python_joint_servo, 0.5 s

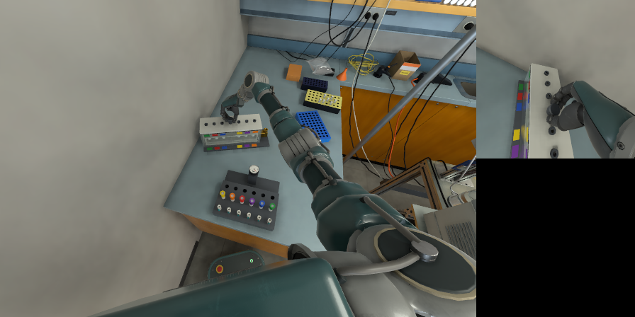R joints 54 14 -28 45 58 -72 -47, 695 -112 150, -9 1 -100, 60 80 -5, 19, tips 16 31 126, 23 67 125, 4 63 122, -10 41 66, -22 39 60. Torso joints 910. Base. Head -13 58. Camera 123 -19 736, 51 -11 -85, -22 -98 0
arm.servo_j([0.947, 0.249, -0.489, 0.777, 1.018, -1.252, -0.819])
arm.gripper.move(0.019)
arm.move_thumb(0.016, 0.031, 0.126)
arm.move_index(0.023, 0.067, 0.125)
arm.move_middle(0.004, 0.063, 0.122)
arm.move_ring(-0.010, 0.041, 0.066)
arm.move_little(-0.022, 0.039, 0.060)
torso.move(0.910)
base.move(0.000, 0.000, 0.000)
head.move(-0.221, 1.013)

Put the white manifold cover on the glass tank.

arm.servo_j([0.947, 0.244, -0.489, 0.760, 1.018, -1.242, -0.830])
arm.gripper.move(0.005)
arm.move_thumb(0.015, 0.030, 0.126)
arm.move_index(0.023, 0.066, 0.125)
arm.move_middle(0.004, 0.062, 0.122)
arm.move_ring(-0.010, 0.041, 0.065)
arm.move_little(-0.021, 0.038, 0.059)
head.move(-0.222, 1.012)
